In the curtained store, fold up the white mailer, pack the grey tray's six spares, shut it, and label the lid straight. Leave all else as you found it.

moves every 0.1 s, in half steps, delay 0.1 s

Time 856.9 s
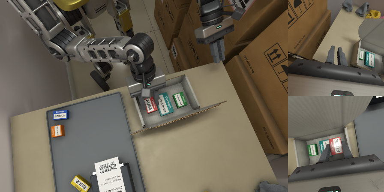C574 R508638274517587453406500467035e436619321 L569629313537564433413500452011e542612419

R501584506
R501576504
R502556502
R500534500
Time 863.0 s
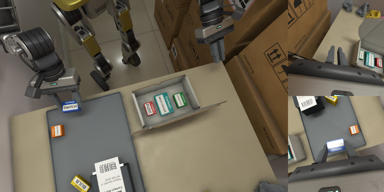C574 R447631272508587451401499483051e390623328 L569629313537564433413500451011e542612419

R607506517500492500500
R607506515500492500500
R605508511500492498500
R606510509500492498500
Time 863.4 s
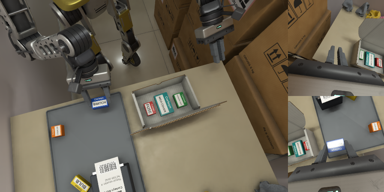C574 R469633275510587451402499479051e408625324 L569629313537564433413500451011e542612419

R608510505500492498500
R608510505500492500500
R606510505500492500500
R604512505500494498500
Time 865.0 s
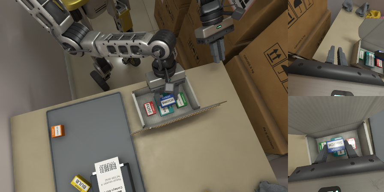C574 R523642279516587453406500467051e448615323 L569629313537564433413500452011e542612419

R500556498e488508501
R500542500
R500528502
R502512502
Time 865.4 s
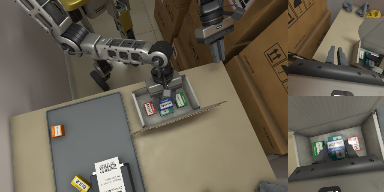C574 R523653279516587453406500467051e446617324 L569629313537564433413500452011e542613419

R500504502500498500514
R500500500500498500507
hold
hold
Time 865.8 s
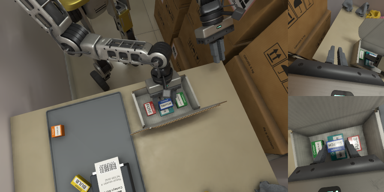C574 R523654279517587453406500466058e445617324 L569629313537564433413500452011e542613419

R500492500
R500452500
R498412500
R480408498500502500500
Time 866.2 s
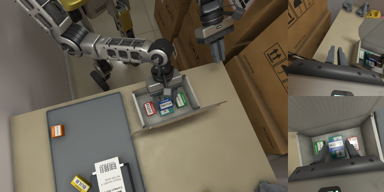C574 R523647279517587453406500466058e446617324 L569629313537564433413500452011e542613419

R455430492500502500504
R424460483500504502500
R400482478500504502500
R389492472500504500500
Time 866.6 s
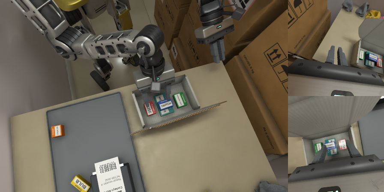C574 R511634276516587453405500468062e442617321 L569629313537564433413500452011e542613419

R387494470500504500500e411520487
R389494472500506502500e411514489
R388494476
R388496476500504500500
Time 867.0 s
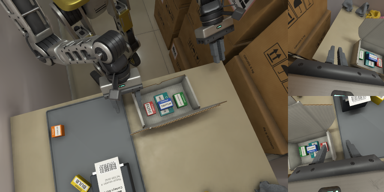C574 R488632271515587452404500471062e424622318 L569629313537564433413500452011e542612419

R387496472500504500500
R387498470500506502500
R391500469500506502500
R393502467
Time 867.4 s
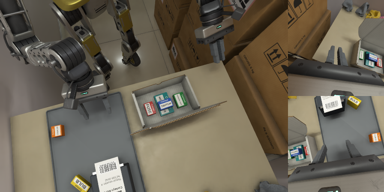C574 R463631265513587452403500474062e405623319 L569629313537564433413500452011e542612419

R393502467500504500500
R393502467500506500500
R395502467
R395502467500504502500
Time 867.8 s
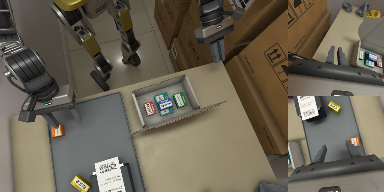C574 R440632257512587451403501477062e388620323 L569629313537564433413500452011e542612419

R401502470500504502500
R438502482
R479500493500502500500
hold
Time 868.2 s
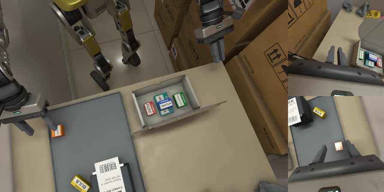C574 R424632252511587451402500478062e377617328 L569629313537564433413500452011e542612419

hold
R501542504
R501584506
R497604508
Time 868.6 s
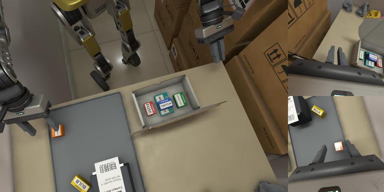C574 R424638253510587451402500479062e377617330 L569629313537564433413500452011e542612419

R495596505
R496570503
R498540502
R500516502
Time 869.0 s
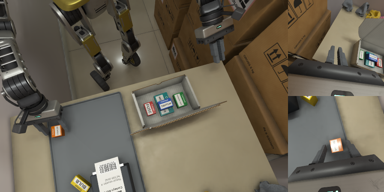C574 R423655253510587451402500479062e378620338 L569629313537564433413500452011e542612419

hold
hold
R500500500500500500466
hold
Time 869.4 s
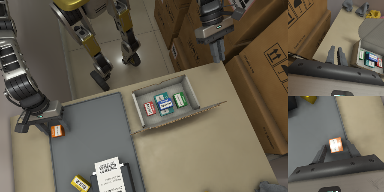C574 R423656254510587451402500479059e378620339 L569629313537564433413500452011e542612419

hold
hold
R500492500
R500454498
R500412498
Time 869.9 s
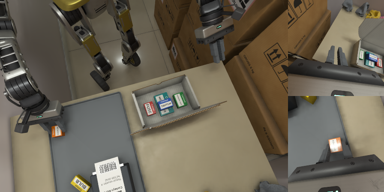C574 R423656254510587451402500479034e378620339 L569629313537564433413500452011e542612419

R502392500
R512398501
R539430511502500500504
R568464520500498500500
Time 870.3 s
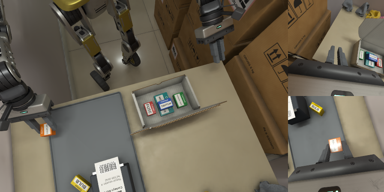C574 R424636254510586451402500479035e377618331 L569629313537564433413500452011e542612419

R591488527
R605500531500496500500
R611506532
R609506531500496500500
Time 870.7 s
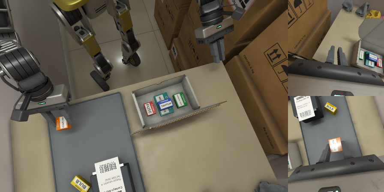C574 R442631259511587451403500478034e387620324 L569629313537564433413500451011e542612419

R609506531500494500500
R609506533
R611506532500496498500
R611506530500496498500e584500490
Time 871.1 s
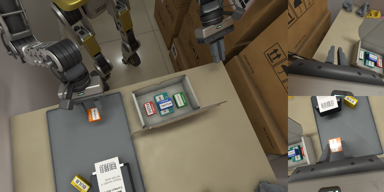C574 R466632266512587451403499475034e404623320 L569629313537564433413500451011e542612419

R609506528500496498500
R609506528500496500500
R607506527500496500500
R605506527500496498500
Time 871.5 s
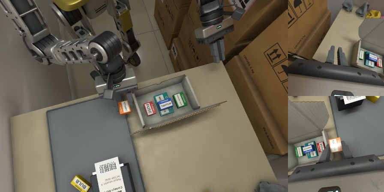C574 R490634272513587452404499473034e423622319 L569629313537564433413500451011e542612419

R607508527500496498500
R607510527500496500500
R609510528500494500500
R607510529
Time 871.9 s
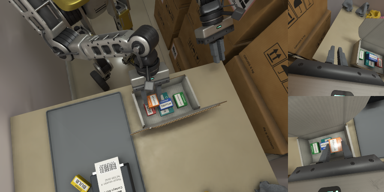C574 R513636278514587452405499470034e441618321 L569629313537564433413500451011e542612419

R605508529500496498500
R599506528500496498500
R562504518
R521502507
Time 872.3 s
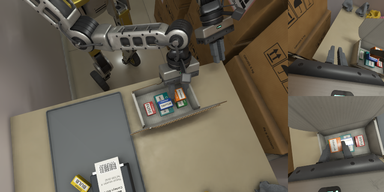C574 R535637284515587452405499468034e459608325 L569629313537564433413500451011e542612419

hold
hold
hold
hold
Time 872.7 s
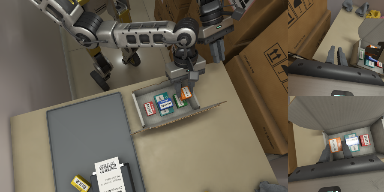C574 R538638285516587453406500467034e461607326 L569629313537564433413500452011e542612419

hold
R500500498
R500500498
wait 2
R500524498
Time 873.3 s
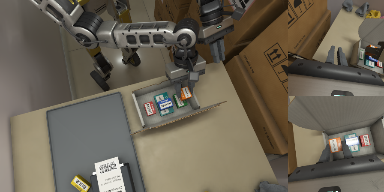C574 R538638285516587453406500467034e461607326 L569629313537564433413500452011e542612419

R500546498
R500558498
R500554500
R500542500
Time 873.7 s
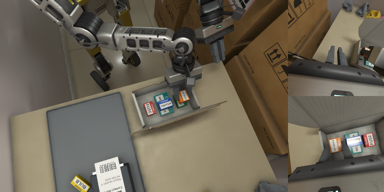C574 R538647285516587453406499467034e460608327 L569629313537564433413500452011e542612419

R500528500
R500512500
R500504500500500500514
R500502500500500500506
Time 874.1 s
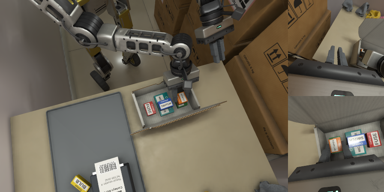C574 R538652285516586452406500467034e459609327 L569629313537564433413500452011e542612419

hold
hold
R500492500
R500456500e500494486
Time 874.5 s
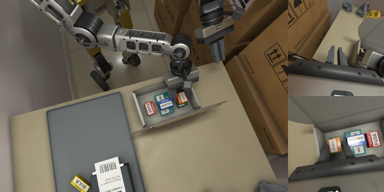C574 R538652285516586453406500467040e459609327 L569629313537564433413500452011e542612419

R496418498e500490480
R479416493502496500504e488498480
R455440488504492500500
R426470479504490502500
